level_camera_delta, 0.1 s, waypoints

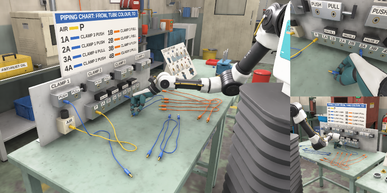R -49 512 1027, -26 86 -43, -86 0 51, 0, tips 16 36 125, 16 57 126, 6 45 62, -10 43 56, -22 42 51. Base. Camera 528, 0 38 92, 100 -1 0

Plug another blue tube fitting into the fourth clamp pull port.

R501494500500499499499t500506499i501494499m500499503r500500502l501499501 B500500500
